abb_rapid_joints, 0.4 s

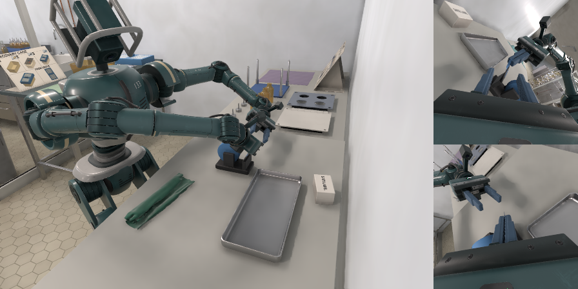R joints 104 -4 -117 62 -13 39 -46, 498 215 991, -9 79 -60, 94 -13 -31, 2. L joints 66 85 -87 100 3 47 -70, 464 298 981, 46 -88 -13, -65 -43 63, 50. Torso joints 354. Base. Camera 933 -485 1440, -57 67 -48, 77 63 -5
T_ROB_R: MoveAbsJ [103.8,-4.0,-116.5,62.1,-13.3,38.9,-45.6], vmax, fine, tool0;
T_ROB_R: g_MoveTo 1.5;
T_ROB_L: MoveAbsJ [66.2,85.4,-86.6,99.8,2.5,47.2,-70.4], vmax, fine, tool0;
T_ROB_L: g_MoveTo 49.7;
Set_torso [353.5];
Set_base [0.0,0.0,0.0];

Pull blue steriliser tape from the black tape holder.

T_ROB_R: MoveAbsJ [98.9,-3.5,-113.2,57.2,-10.7,45.0,-47.0], vmax, fine, tool0;
T_ROB_R: g_MoveTo 3.2;
